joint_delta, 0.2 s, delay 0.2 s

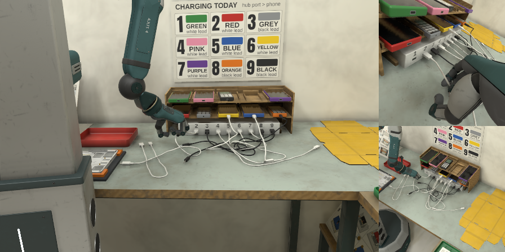R joints 67 60 136 -57 31, 239 -348 847, 34 -1 -94, -2 -100 0, 11, tips 17 29 106, 17 66 108, 6 44 74. Torso joints 766. Base. Camera -742 -263 1178, 95 -14 -29, -15 -99 -3

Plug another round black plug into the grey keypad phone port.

R503485506513484499t500500500i500499499m499500501 B500500500
